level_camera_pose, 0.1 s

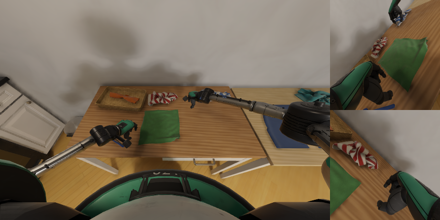R 178 578 508, -1 100 7, -14 -7 99, 26, tips 15 18 124, 15 75 126, 7 44 74, -10 40 66, -22 39 60. L -185 581 283, 3 100 6, -40 6 -91, 26, tips 15 -19 124, 15 -75 125, 7 -43 74, -10 -40 66, -21 -39 60. Base. Head 0 52. Camera 1502, 0 79 62, 100 0 0
R544645377499600507486493599026t500500500i500500500m500500500r500500500l500500500 L454645321503600506460506409026t500500500i500500500m500500500r500500500l500500500 B500500500 E500500

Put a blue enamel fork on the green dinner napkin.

R544645377499600506486493599026i500500499m500500499l500500499 L441647321502600505458506409026
